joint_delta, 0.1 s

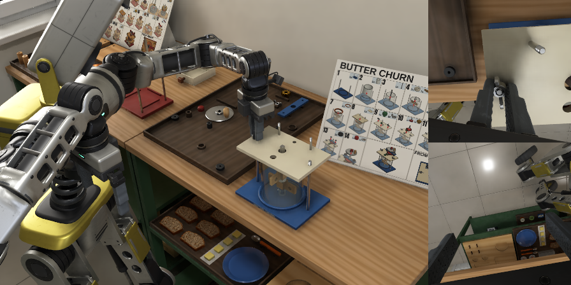R joints 116 57 -71 132 -50 109 -162, 249 -198 332, 0 0 -100, -91 41 0, 110. L joints 72 61 -60 111 86 -106 -84, 407 282 180, 0 0 -100, 74 -67 0, 15. Torso joints 449. Base. Camera 756 -806 970, -33 75 -58, 93 35 -7

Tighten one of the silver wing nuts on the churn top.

R500500500500500500499500 L500498501499499500376495 B500500500
